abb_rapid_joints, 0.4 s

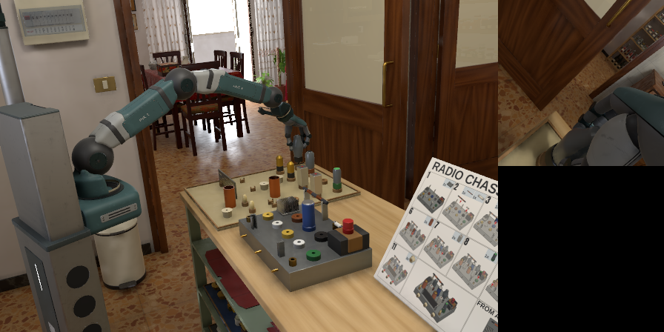R joints 10 55 57 31 0, 806 -118 922, 0 0 -100, 98 -18 0, 35, tips 16 21 124, 21 71 125, 4 72 125. Torso joints 582. Base. Camera -462 -1239 1422, 64 70 -32, 72 -69 -8
MoveAbsJ [10.2,55.1,56.9,31.2,0.0], vmax, fine, tool0;
g_MoveTo 35.2;
Set_thumb [15.6,21.0,123.9];
Set_index [20.7,70.7,125.0];
Set_middle [3.7,71.6,125.0];
Set_torso [581.6];
Set_base [0.0,0.0,0.0];

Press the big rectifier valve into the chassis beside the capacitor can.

MoveAbsJ [10.1,54.7,56.7,31.9,0.0], vmax, fine, tool0;
g_MoveTo 20.6;
Set_thumb [17.3,43.2,118.0];
Set_index [20.1,55.7,121.1];
Set_middle [4.2,62.8,122.2];
